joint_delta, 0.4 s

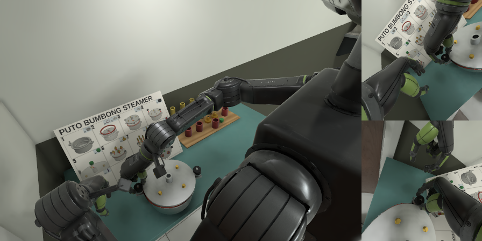R joints 75 -12 -93 80 53 -57 41, 382 262 928, 0 0 -100, 50 86 0, 5, tips 1 32 125, 28 61 126, 7 44 73, -10 41 66, -21 39 60. L joints 6 27 31 126 51 -108 -19, 370 367 971, 0 0 -100, -93 36 0, 36, tips 15 -21 124, 24 -72 125, 7 -72 125, -10 -40 66, -21 -39 60. Torso joints 463. Base. Camera 11 356 1470, 61 -49 -62, -66 -75 -6

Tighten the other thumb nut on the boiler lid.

R500500500500500499501504t499497500i502505500m500500499r500500499l500500500 L500500500500500500500499t500500500m500500500r500500500l500500500 B500500500
